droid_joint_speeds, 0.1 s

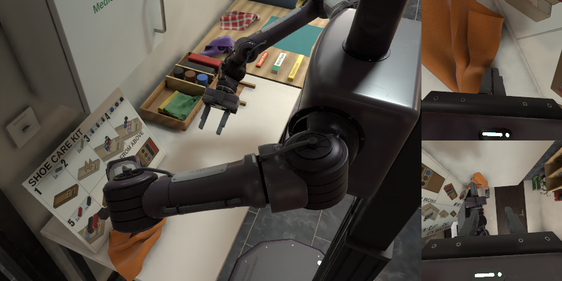R joints 55 68 -91 103 -27 34 35, 409 -125 946, 0 88 -47, -100 0 0, 49. L joints 76 28 -122 73 -44 -3 10, 513 180 778, 8 -5 -100, 78 -62 10, 2. Torso joints 822. Base. Camera 79 614 1781, 27 -61 -74, -91 -41 0

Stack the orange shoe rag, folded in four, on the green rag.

[0.00, 0.00, 0.00, 0.00, 0.00, 0.00, 0.00, 0.55, 0.00, 0.02, 0.00, 0.03, 0.00, -0.02, 0.00, 0.97, 0.000, 0.000, 0.000, 0.00]
